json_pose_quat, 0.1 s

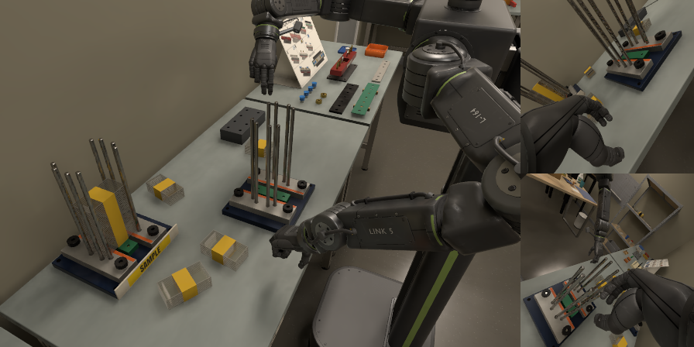R 443 95 313, 0 0 -100, -30 95 0, 22, tips 12 22 104, 20 57 105, 5 57 105, -8 34 56, -18 33 50. L 249 399 76, 1 0 -100, -96 29 -1, 43, tips 13 -11 104, 20 -67 105, 5 -67 105, -8 -34 55, -18 -33 50. Base. Camera 103 882 691, 33 -72 -61, -91 -42 1
{"right": {"position": [0.443, 0.095, 0.313], "rotation": [0.000, -0.151, 0.988, 0.000], "gripper": 0.022, "thumb": [0.012, 0.022, 0.104], "index": [0.020, 0.057, 0.105], "middle": [0.005, 0.057, 0.105], "ring": [-0.008, 0.034, 0.056], "little": [-0.018, 0.033, 0.050]}, "left": {"position": [0.249, 0.399, 0.076], "rotation": [0.002, -0.597, 0.802, -0.002], "gripper": 0.043, "thumb": [0.013, -0.011, 0.104], "index": [0.020, -0.067, 0.105], "middle": [0.005, -0.067, 0.105], "ring": [-0.008, -0.034, 0.055], "little": [-0.018, -0.033, 0.050]}, "base": [0.000, 0.000, 0.000]}

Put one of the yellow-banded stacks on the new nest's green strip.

{"right": {"position": [0.442, 0.096, 0.312], "rotation": [0.000, -0.151, 0.988, -0.001], "gripper": 0.023, "thumb": [0.012, 0.023, 0.104], "ring": [-0.008, 0.034, 0.055]}, "left": {"position": [0.249, 0.400, 0.075], "rotation": [0.004, -0.596, 0.803, -0.003], "gripper": 0.042, "little": [-0.018, -0.033, 0.049]}}
